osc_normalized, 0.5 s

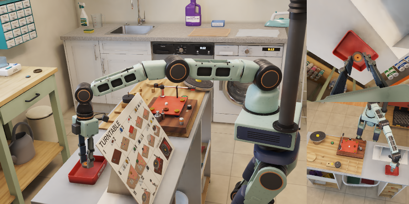R 611 448 64, 4 13 -99, -94 35 1, 38. Base. Camera -154 1291 803, 43 -80 -42, -89 -45 -6

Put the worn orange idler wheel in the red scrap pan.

[0.004, 0.043, -0.186, 0.000, 0.000, 0.000, 0.61, 0.000, 0.000, 0.000]
